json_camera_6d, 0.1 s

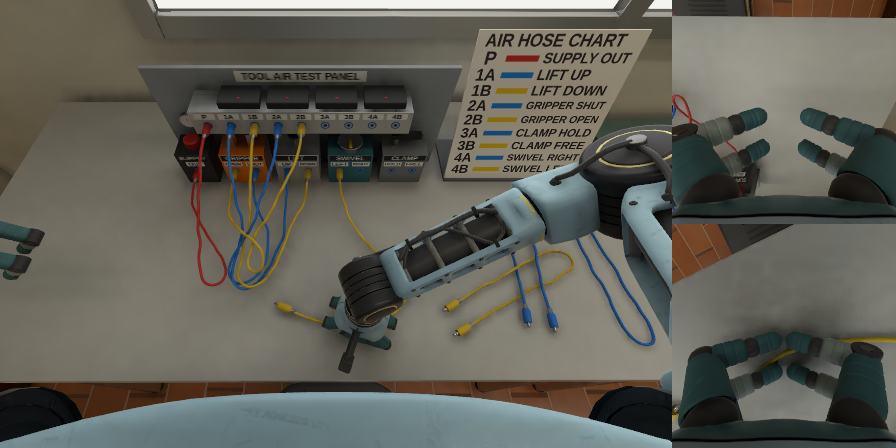R 41 193 607, -1 50 86, -94 -30 16, 2, tips 19 -9 109, 19 9 109, -19 10 109, -19 -9 109. L -449 58 455, 0 50 86, -100 0 0, 28, tips 19 22 109, 19 -22 109, -19 -22 109, -19 22 109. Base. Head 0 60. Camera 614, 0 -51 -86
{"right": {"position": [0.041, 0.193, 0.607], "rotation": [-0.337, 0.812, -0.477, -0.941, -0.296, 0.162], "gripper": 0.002, "thumb": [0.019, -0.009, 0.109], "index": [0.019, 0.009, 0.109], "middle": [-0.019, 0.010, 0.109], "ring": [-0.019, -0.009, 0.109]}, "left": {"position": [-0.449, 0.058, 0.455], "rotation": [0.001, 0.864, -0.503, -1.000, 0.002, 0.001], "gripper": 0.028, "thumb": [0.019, 0.022, 0.109], "index": [0.019, -0.022, 0.109], "middle": [-0.019, -0.022, 0.109], "ring": [-0.019, 0.022, 0.109]}, "base": [0.000, 0.000, 0.000], "head": [-0.002, 1.040]}

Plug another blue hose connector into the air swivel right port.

{"right": {"position": [0.054, 0.205, 0.601], "rotation": [-0.339, 0.810, -0.479, -0.941, -0.295, 0.167], "gripper": 0.004, "thumb": [0.019, -0.011, 0.110], "index": [0.019, 0.009, 0.109], "middle": [-0.019, 0.011, 0.110], "ring": [-0.019, -0.010, 0.110]}, "left": {"position": [-0.449, 0.058, 0.455], "rotation": [0.001, 0.864, -0.503, -1.000, 0.003, 0.002], "gripper": 0.028, "thumb": [0.019, 0.022, 0.109], "index": [0.019, -0.022, 0.109], "middle": [-0.019, -0.022, 0.109], "ring": [-0.019, 0.022, 0.109]}, "base": [0.000, 0.000, 0.000], "head": [-0.002, 1.039]}
